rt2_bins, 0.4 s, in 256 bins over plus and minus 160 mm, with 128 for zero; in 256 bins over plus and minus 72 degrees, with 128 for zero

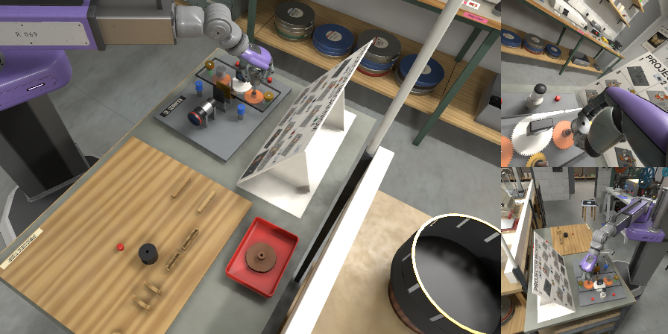R 415 643 103, 0 0 -100, 44 90 0, 24, tips 15 28 122, 24 67 123, 6 68 123, -8 28 65, -17 31 57. Base. Camera 1033 111 842, -42 37 -83, 59 80 6

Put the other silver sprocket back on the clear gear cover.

0 128 128 125 128 128 128 228 128 128 128 128 128 128 128 128 128 128 128 128 128 128 128 128 128 128
